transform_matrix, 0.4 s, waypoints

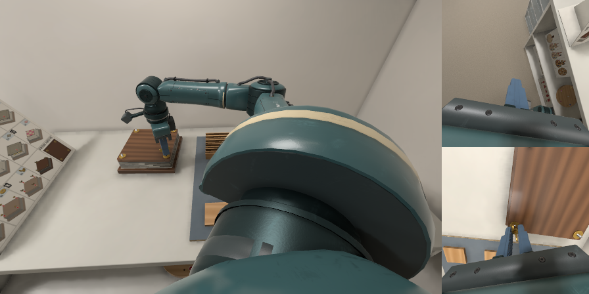R 449 -442 93, 0 0 -100, 75 -66 0, 13. L 428 251 203, 37 -1 -93, -1 -100 0, 0. Base. Head -64 40. Camera 66 -77 520, 33 -69 -64, -90 -43 0
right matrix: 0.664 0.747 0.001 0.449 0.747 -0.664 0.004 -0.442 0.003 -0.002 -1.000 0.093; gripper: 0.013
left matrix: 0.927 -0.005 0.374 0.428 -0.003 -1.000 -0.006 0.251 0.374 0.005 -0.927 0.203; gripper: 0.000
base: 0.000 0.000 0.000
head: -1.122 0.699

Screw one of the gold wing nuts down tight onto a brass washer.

right matrix: 0.664 0.748 0.002 0.449 0.748 -0.664 0.004 -0.441 0.004 -0.001 -1.000 0.090; gripper: 0.008
left matrix: 0.927 -0.006 0.374 0.428 -0.003 -1.000 -0.006 0.251 0.374 0.005 -0.927 0.203
